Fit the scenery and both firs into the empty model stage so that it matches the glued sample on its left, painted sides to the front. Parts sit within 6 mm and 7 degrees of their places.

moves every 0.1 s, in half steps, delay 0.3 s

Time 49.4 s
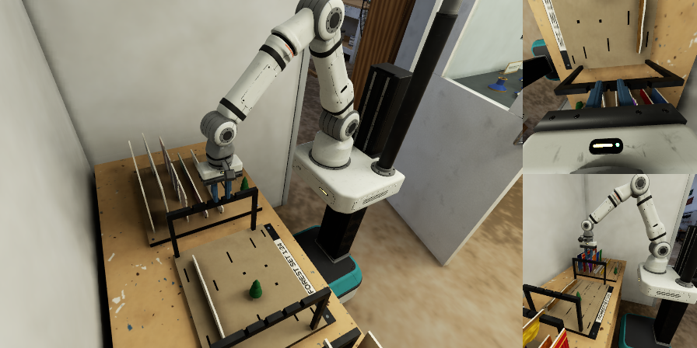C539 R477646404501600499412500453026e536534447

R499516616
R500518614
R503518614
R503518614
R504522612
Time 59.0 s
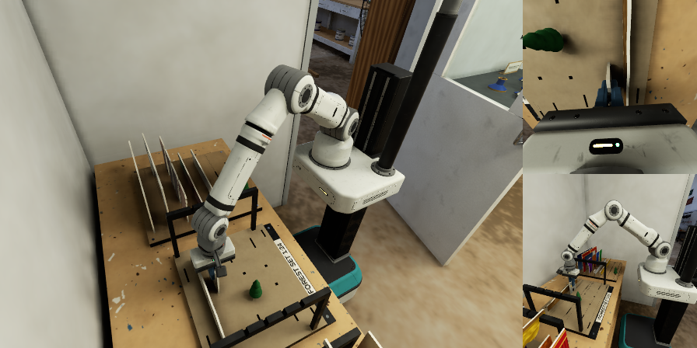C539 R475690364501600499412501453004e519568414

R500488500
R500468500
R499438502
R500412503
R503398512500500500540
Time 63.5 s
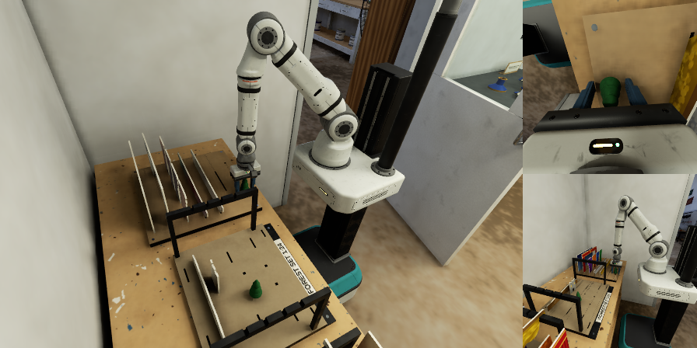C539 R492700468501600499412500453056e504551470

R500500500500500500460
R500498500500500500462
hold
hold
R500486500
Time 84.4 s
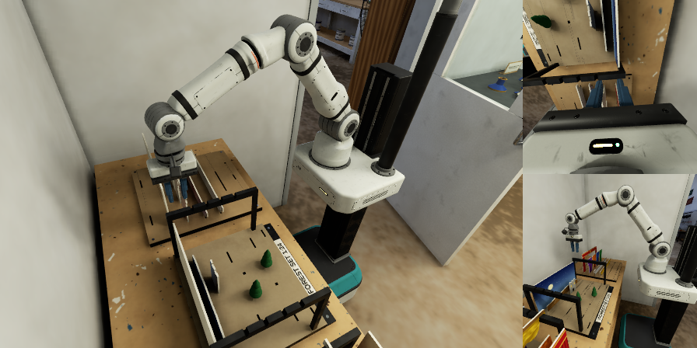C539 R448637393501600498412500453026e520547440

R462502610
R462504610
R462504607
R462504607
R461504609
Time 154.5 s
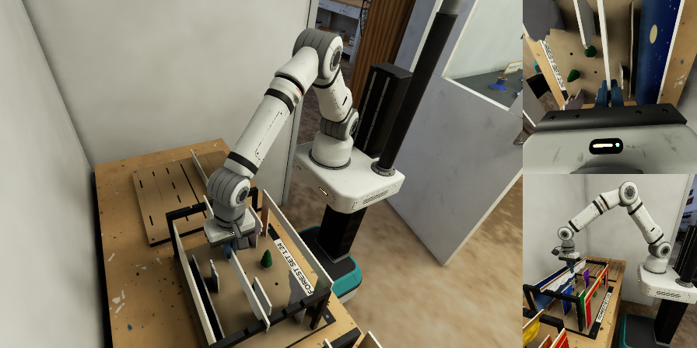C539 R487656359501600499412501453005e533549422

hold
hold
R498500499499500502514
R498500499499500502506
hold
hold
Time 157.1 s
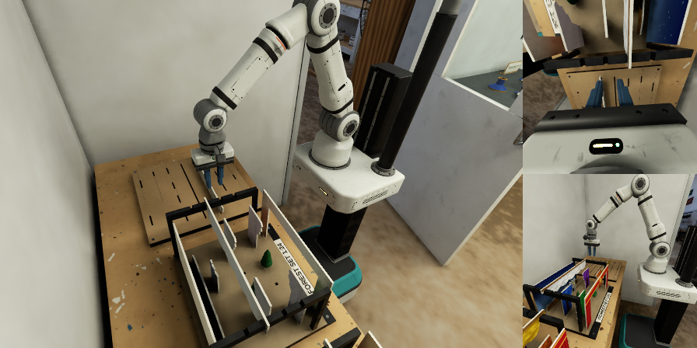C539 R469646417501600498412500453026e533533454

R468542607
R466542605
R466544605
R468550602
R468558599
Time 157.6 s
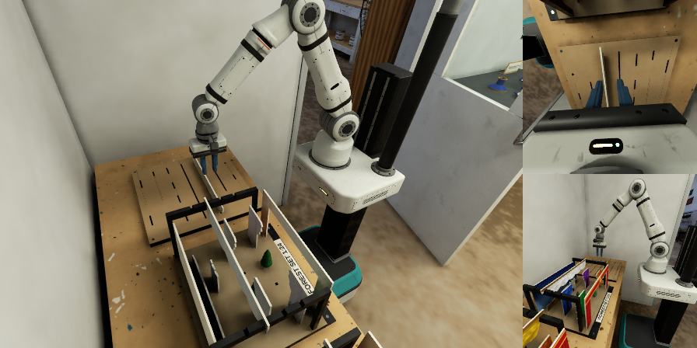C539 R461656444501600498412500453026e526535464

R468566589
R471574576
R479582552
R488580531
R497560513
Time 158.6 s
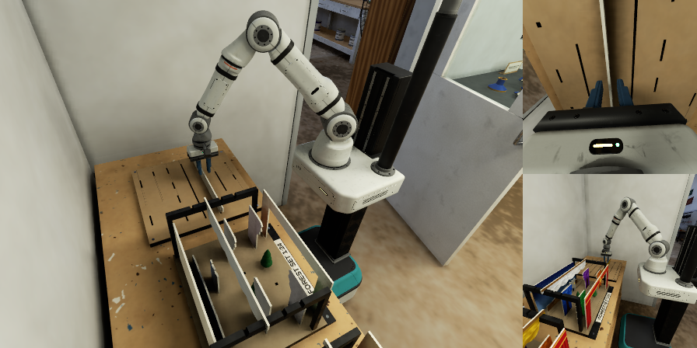C539 R450686477501600499412500453026e502552478

hold
R500500500
R500510500
R503522500
R503538500
R501544498
R500540500
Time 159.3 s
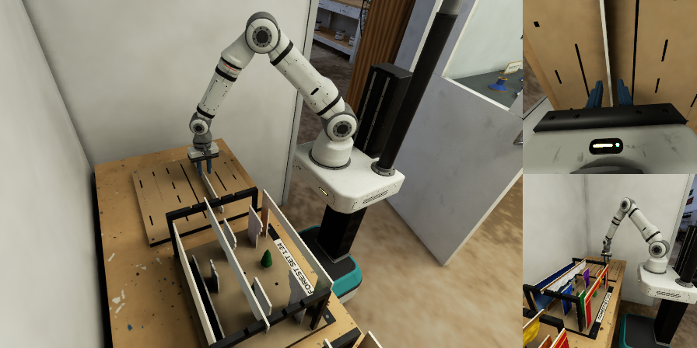C539 R450688478501600499412500453026e501553478

R500530500
R500516500
hold
R500500500
R500500500500500500475
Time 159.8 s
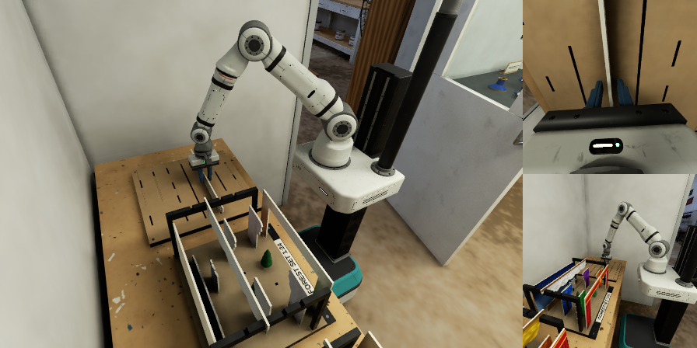C539 R451697477501600499412500453026e496559478

hold
hold
hold
hold
hold
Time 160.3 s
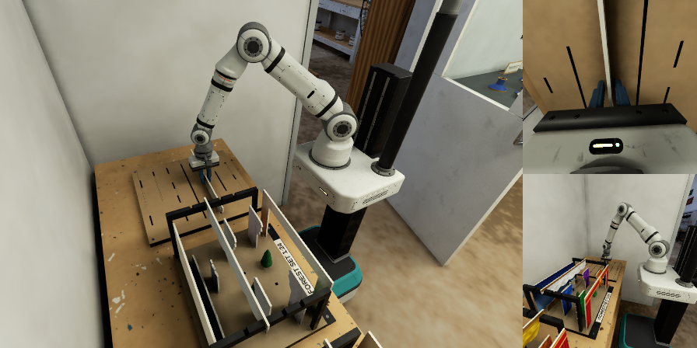C539 R451698477501600499412500453014e496560478

R500496500
R500484500
R501468498
R502444497
R505424494
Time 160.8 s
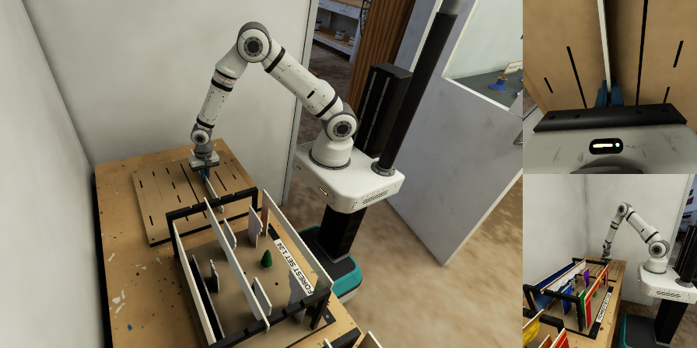C539 R451698477501600499412500453005e496559478

R511404486
R517394475
R520390465
R524392460
R526396454
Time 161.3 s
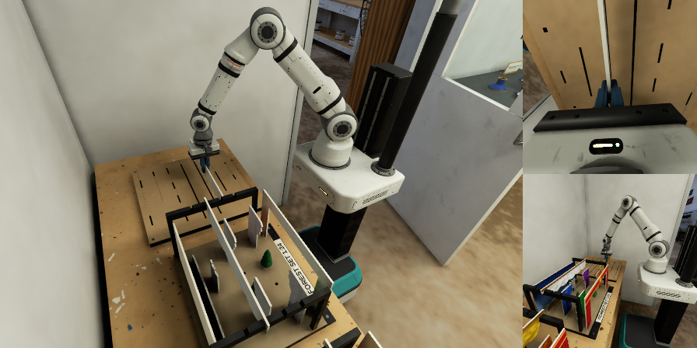C539 R452680475500600499412500453005e505549477

R527398450
R530404445
R531412441
R534420433
R539426424
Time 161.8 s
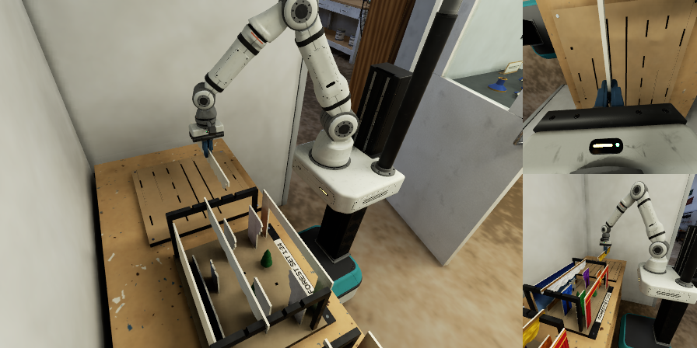C539 R458653464500600499412500453005e525535473

R544434418
R545444413
R547456407
R546466402
R549476398
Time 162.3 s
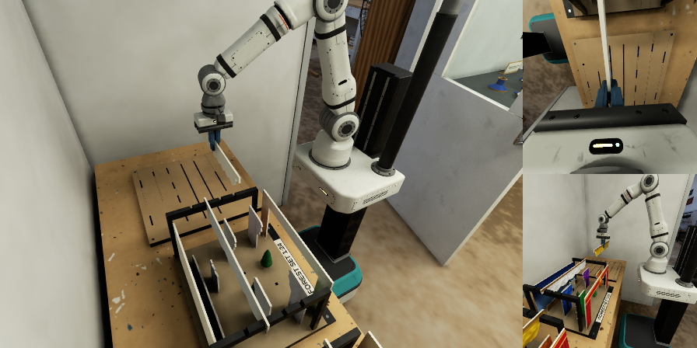C539 R468634445500600499412500453005e542527469

R550484400
R553488399
R554488398
R554494398
R550500397
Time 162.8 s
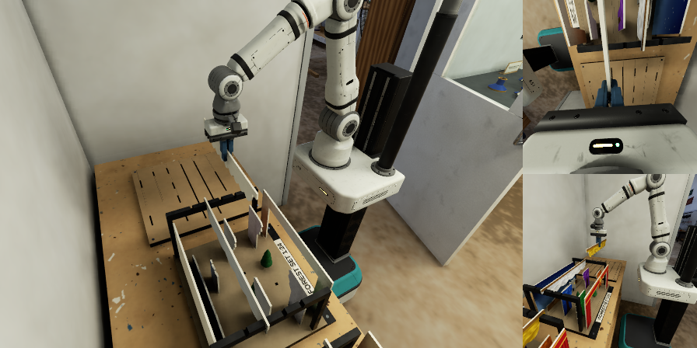C539 R480627421500600499412500453005e550525464

R550506397
R553512397
R554518398
R553528399
R547546407
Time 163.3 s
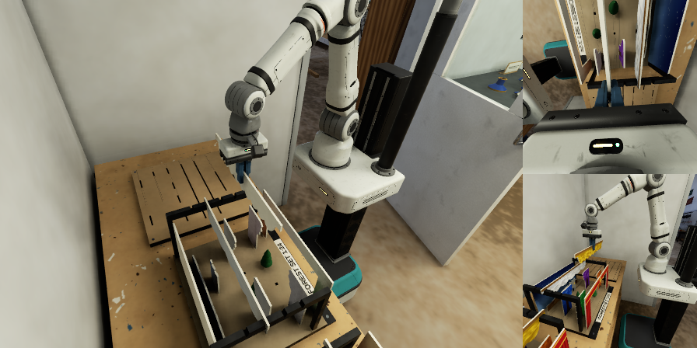C539 R494626395501600499412500453005e552527456

R540566422
R527582445
R516588467
R504576485
R501558496
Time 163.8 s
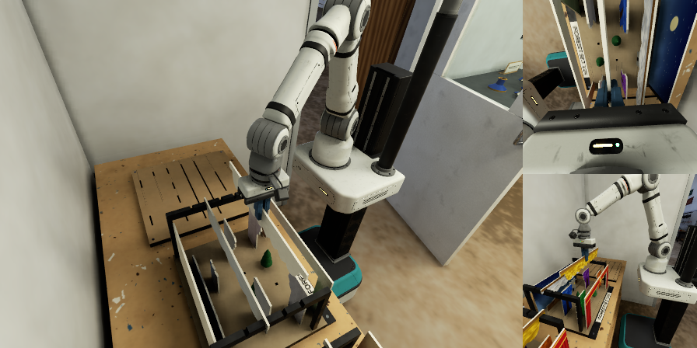C539 R506637372501600499412500453005e550532441

R500534500
R500520500
hold
hold
hold
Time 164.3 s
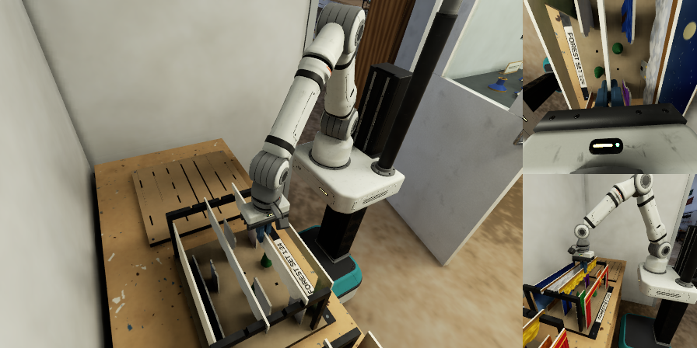C539 R507652369501600499412500453005e546538432

R499500502
R500504500
R501510498
R501512498
R500512500
R500510500500502500500
R500508500
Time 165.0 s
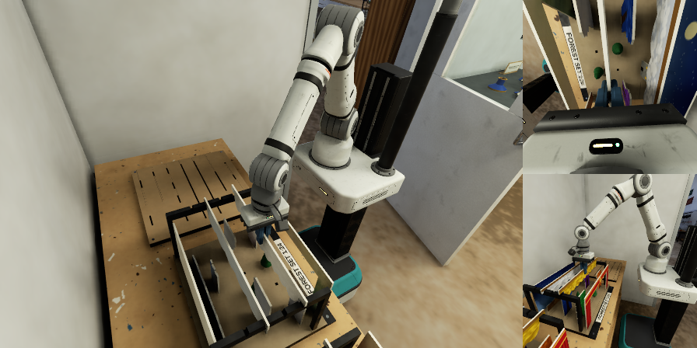C539 R507654369501600499412500453005e545538431

R500508500
R500510500
R501510498
R501508498
hold
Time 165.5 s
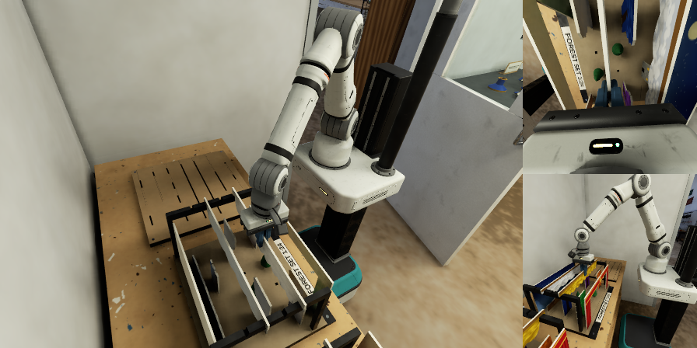C539 R507656369501600499412500453005e544539429

hold
hold
R500498500500500500514
R500498500500500500507
hold
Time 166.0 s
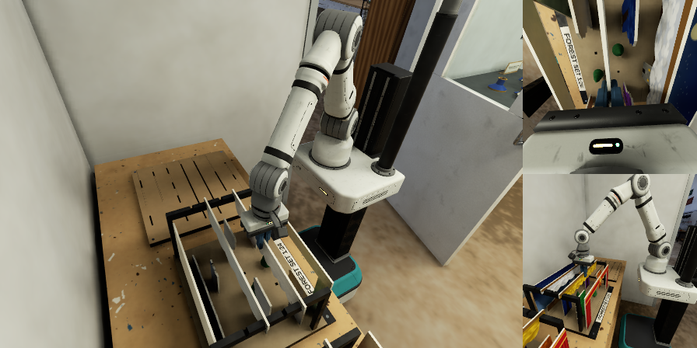C539 R507658369501600499411500453005e544540428

hold
R500490500
R499474502
R499446502500500500540
R499418502500500500540
R498400509500500500540
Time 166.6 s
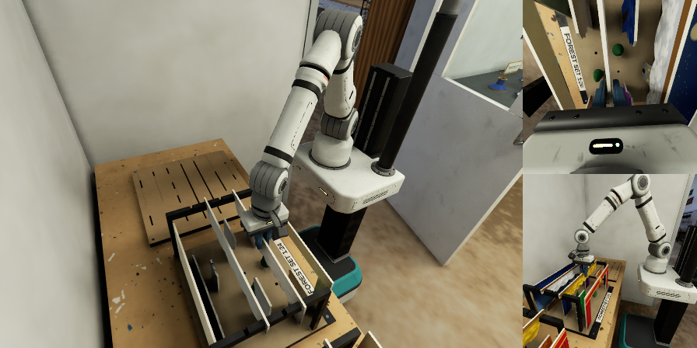C539 R507657369501600499411500453012e544540429

R496396522500500500540
R489410547500500500540
R478432574500500500540
R471460596501500498540
R466482605501500498540
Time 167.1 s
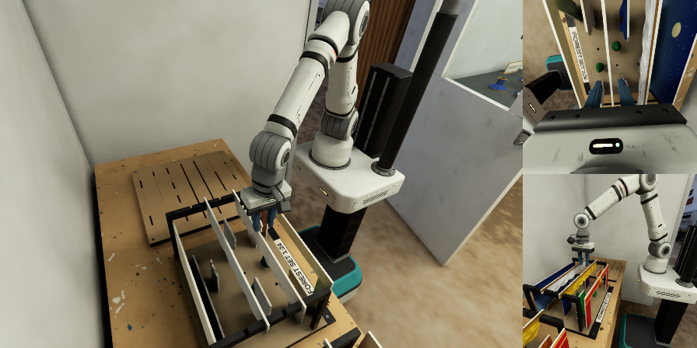C539 R507638371501600499411500454034e549533439

R464496609502500501540
R462500610502500501540
R463500606
R465498597
R473498578
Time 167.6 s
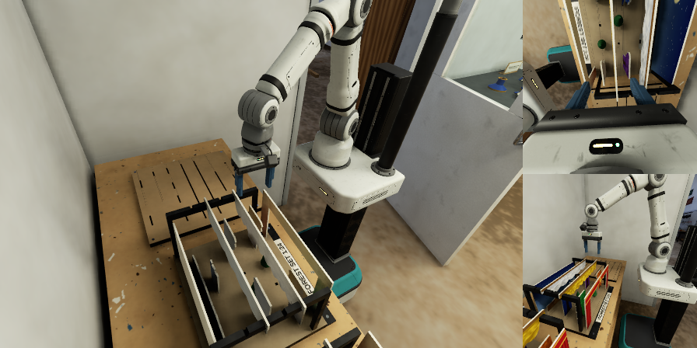C539 R499628394501600498411500454079e554526455

R483498555
R488500531
R493500512
hold
hold
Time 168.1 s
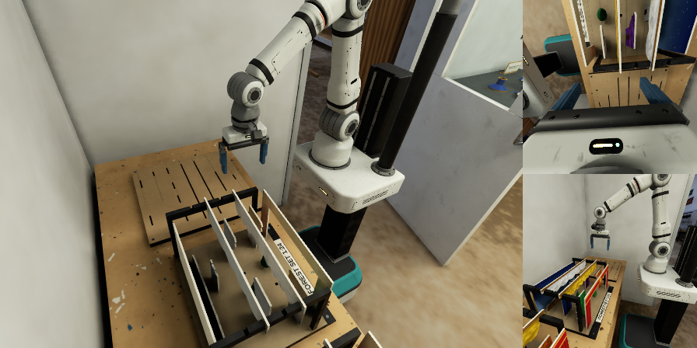C539 R492627416501600498411500453110e556524465

hold
hold
hold
hold
hold
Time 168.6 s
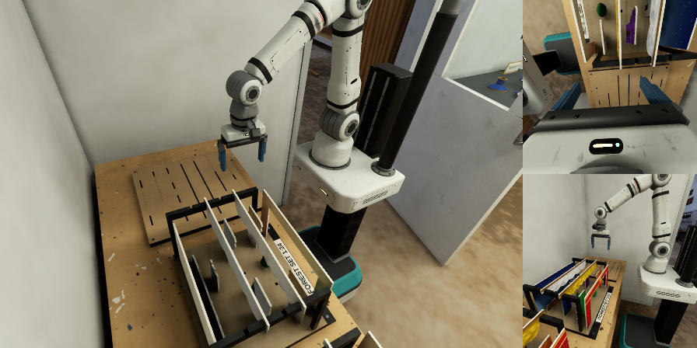C539 R491627417501600499411500453110e556524465

hold
hold
hold
hold
hold
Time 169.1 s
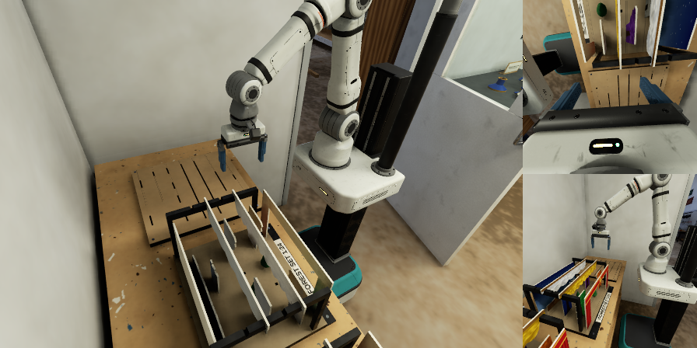C539 R491627417501600499411500453110e556524465

done
